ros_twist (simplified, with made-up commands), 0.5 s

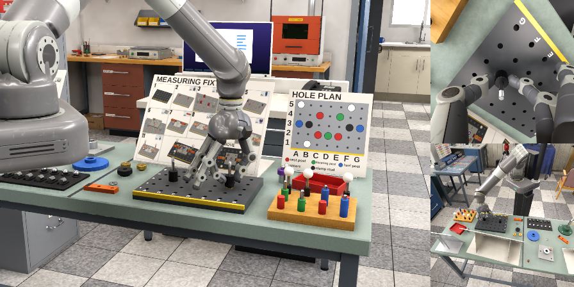R 556 104 35, -1 -1 -100, -100 10 1, 19, tips 0 -24 175, 30 99 175, 0 19 177, -30 105 172. Base. Camera -22 -921 440, 45 86 -26, 89 -46 1

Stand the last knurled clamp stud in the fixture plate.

twist: {linear: {x: -0.002, y: -0.001, z: 0.000}, angular: {x: -0.01, y: 0.02, z: 0.30}}
gripper: {position: 0.026}
thumb: {thumb_x: 0.000, thumb_y: -0.025, thumb_z: 0.007}
index: {index_x: 0.000, index_y: 0.002, index_z: -0.001}
middle: {middle_x: 0.000, middle_y: 0.035, middle_z: 0.012}
ring: {ring_x: 0.000, ring_y: -0.002, ring_z: 0.002}
cmd_vel: {linear: {x: 0.000, y: 0.000}, angular: {z: 0.000}}
